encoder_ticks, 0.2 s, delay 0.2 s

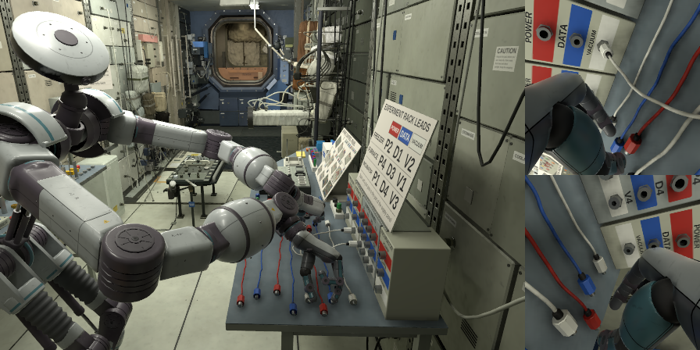R joints 96 34 -81 89 20 -91 41, 864 -241 50, 1 -65 -76, 100 1 0, 19, tips 21 31 153, 23 86 155, 8 54 93. L joints 99 32 -85 89 22 -92 44, 858 211 51, 0 64 -77, -100 1 0, 13, tips 22 -35 153, 23 -82 154, 9 -54 92. Torso joints 424. Base. Camera 746 -1047 653, -5 95 -32, 100 5 -1
3143,2439,1126,3065,2271,1015,2515,19,21,31,153,23,86,155,8,54,93,3175,2413,1081,3063,2301,997,2553,13,22,-35,153,23,-82,154,9,-54,92,424,0,0,2048

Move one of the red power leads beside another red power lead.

3120,2430,1122,3045,2251,1031,2529,19,21,31,154,22,86,155,8,54,93,3150,2406,1076,3046,2280,1014,2566,15,21,-33,153,22,-84,154,9,-54,93,424,0,0,2048
